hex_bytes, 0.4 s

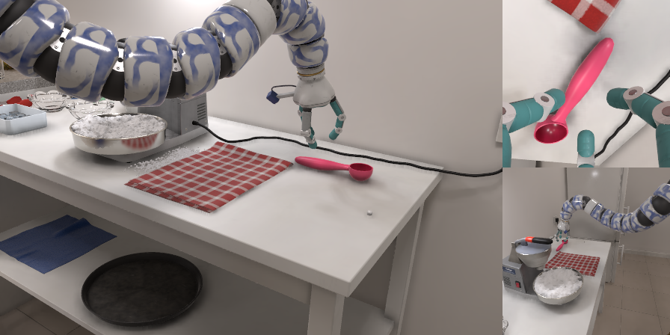R 167 317 1034, 21 96 21, 49 -29 82, 46, tips 0 -31 147, 27 15 147, -27 15 147. Camera 406, 1 36 93, 100 -3 0

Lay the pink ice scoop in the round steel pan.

7F47C384F87588681AAD2800800800800800800800800800
